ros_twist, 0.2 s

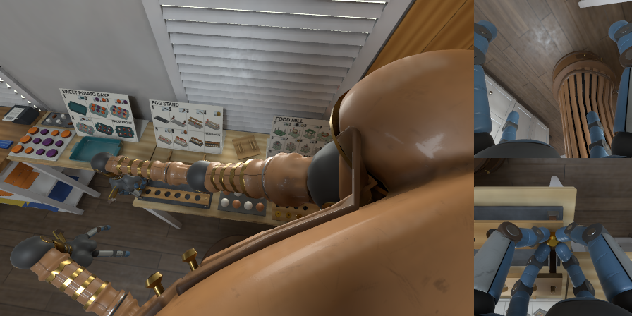R 662 201 83, 0 0 -100, 100 6 0, 20, tips 0 -20 178, 19 0 178, 0 19 178, -20 0 178. L 435 418 131, 0 0 -100, 86 -50 0, 195, tips 0 110 179, 110 0 179, 0 -110 179, -110 0 179. Base. Camera 92 -34 990, 42 -28 -86, -56 -83 0

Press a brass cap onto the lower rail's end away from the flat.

right_twist: {linear: {x: -0.003, y: 0.001, z: 0.004}, angular: {x: 0.00, y: 0.00, z: 0.00}}
right_gripper: {position: 0.031}
right_thumb: {thumb_x: 0.000, thumb_y: -0.025, thumb_z: 0.001}
right_index: {index_x: 0.026, index_y: 0.000, index_z: 0.003}
right_middle: {middle_x: 0.000, middle_y: 0.026, middle_z: 0.003}
right_ring: {ring_x: -0.030, ring_y: 0.000, ring_z: 0.001}
left_twist: {linear: {x: 0.000, y: 0.000, z: 0.000}, angular: {x: 0.00, y: 0.00, z: 0.00}}
left_gripper: {position: 0.195}
left_thumb: {thumb_x: 0.000, thumb_y: 0.000, thumb_z: 0.000}
left_index: {index_x: 0.000, index_y: 0.000, index_z: 0.000}
left_middle: {middle_x: 0.000, middle_y: 0.000, middle_z: 0.000}
left_ring: {ring_x: 0.000, ring_y: 0.000, ring_z: 0.000}
cmd_vel: {linear: {x: 0.000, y: 0.000}, angular: {z: 0.00}}
